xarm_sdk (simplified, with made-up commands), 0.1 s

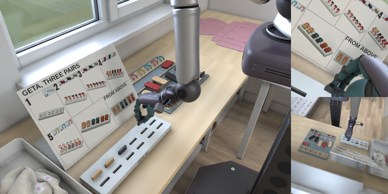R 416 280 88, 21 9 -97, 97 -12 20, 3, tips 14 37 125, 24 55 126, 6 56 125, -10 43 56, -22 42 51. Base. Camera 58 839 703, 41 -67 -61, -85 -52 0
arm.set_servo_cartesian([415.9, 280.4, 88.0, 168.5, -6.2, 84.4])
arm.set_gripper_position(30)
arm.move_thumb(14.5, 37.4, 124.5)
arm.move_index(23.5, 55.3, 125.5)
arm.move_middle(5.8, 56.2, 125.3)
arm.move_ring(-10.1, 43.0, 56.1)
arm.move_little(-21.9, 42.0, 51.1)
base.move(0.0, 0.0, 0.0)

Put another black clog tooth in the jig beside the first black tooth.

arm.set_servo_cartesian([413.0, 330.7, 81.2, 166.9, -7.3, 84.6])
arm.set_gripper_position(0)
arm.move_thumb(16.7, 51.0, 120.6)
arm.move_index(22.2, 48.6, 123.0)
arm.move_middle(5.6, 51.3, 123.1)
arm.move_ring(-10.2, 43.2, 55.8)
arm.move_little(-21.6, 42.0, 51.2)
base.move(0.0, 0.1, 0.0)
